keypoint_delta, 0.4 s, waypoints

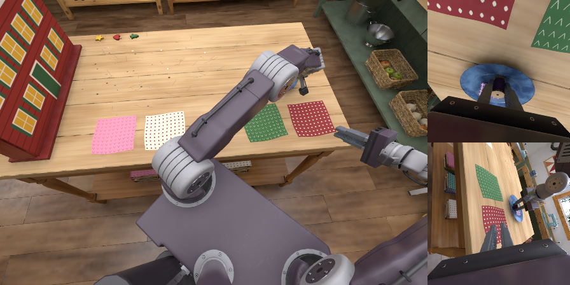R 437 606 339, -47 50 73, -8 -85 53, 12. L 283 668 635, -7 85 52, -99 0 -14, 29. Camera 698, 0 90 44, 100 0 0

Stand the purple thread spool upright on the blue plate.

R500500500 L503491496479500498516501503
